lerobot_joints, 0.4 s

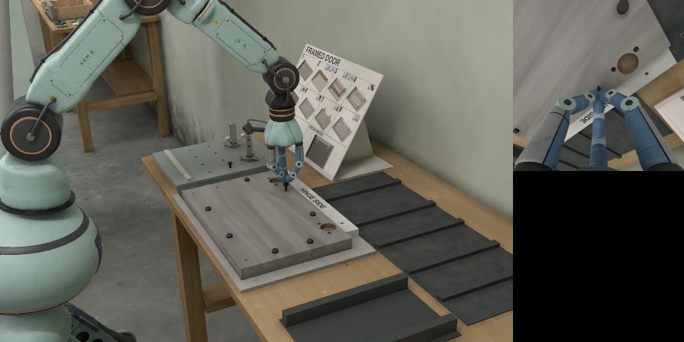R joints 10 31 94 2 45 -25, 508 -91 59, 0 -1 -100, 97 25 0, 0, tips 0 -6 147, 6 4 148, -6 4 147. Torso joints 255. Base. Camera -71 -1340 699, 34 84 -41, 92 -40 -5
{"j1.pos": 9.7, "j2.pos": 31.4, "j3.pos": 94.1, "j4.pos": 1.5, "j5.pos": 45.5, "j6.pos": -25.3, "grip.pos": 0, "thumb_x.pos": 0.0, "thumb_y.pos": -5.8, "thumb_z.pos": 147.3, "index_x.pos": 5.5, "index_y.pos": 4.2, "index_z.pos": 147.6, "middle_x.pos": -6.4, "middle_y.pos": 4.2, "middle_z.pos": 147.0, "t1.pos": 255.0, "forward.pos": 0.0, "left.pos": 0.0, "turn_left.pos": 0.0}

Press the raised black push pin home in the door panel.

{"j1.pos": 9.7, "j2.pos": 32.1, "j3.pos": 94.1, "j4.pos": 1.5, "j5.pos": 44.8, "j6.pos": -25.3, "grip.pos": 0, "thumb_x.pos": 0.0, "thumb_y.pos": 3.7, "thumb_z.pos": 142.5, "index_x.pos": -6.5, "index_y.pos": -3.8, "index_z.pos": 140.1, "middle_x.pos": 4.1, "middle_y.pos": -1.9, "middle_z.pos": 140.3, "t1.pos": 255.0, "forward.pos": 0.0, "left.pos": -0.1, "turn_left.pos": 0.0}
